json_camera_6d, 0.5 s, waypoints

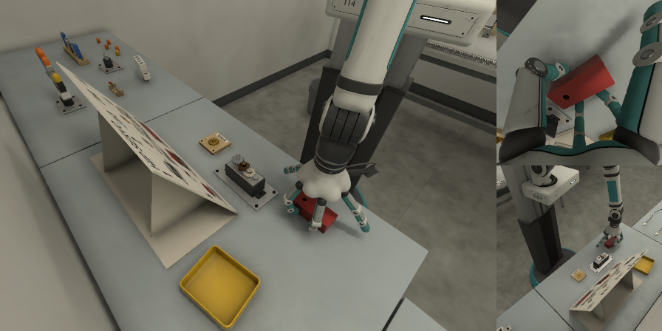R 149 98 583, -3 68 73, -73 48 -48, 63, tips 0 -39 146, 110 -36 131, 23 32 146, -23 32 147, -110 -36 131. Base. Camera 1334, 3 -69 -73
{"arm": {"position": [0.149, 0.098, 0.583], "rotation": [0.681, 0.545, -0.489, -0.732, 0.483, -0.480], "gripper": 0.063, "thumb": [0.000, -0.039, 0.146], "index": [0.110, -0.036, 0.131], "middle": [0.023, 0.032, 0.146], "ring": [-0.023, 0.032, 0.147], "little": [-0.110, -0.036, 0.131]}, "base": [0.000, 0.000, 0.000]}

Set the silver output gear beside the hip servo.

{"arm": {"position": [0.149, 0.085, 0.571], "rotation": [0.681, 0.545, -0.489, -0.732, 0.483, -0.480], "gripper": 0.063, "thumb": [0.000, -0.039, 0.147], "index": [0.112, -0.037, 0.129], "middle": [0.024, 0.032, 0.146], "ring": [-0.023, 0.032, 0.147], "little": [-0.112, -0.037, 0.129]}, "base": [0.000, 0.000, 0.000]}
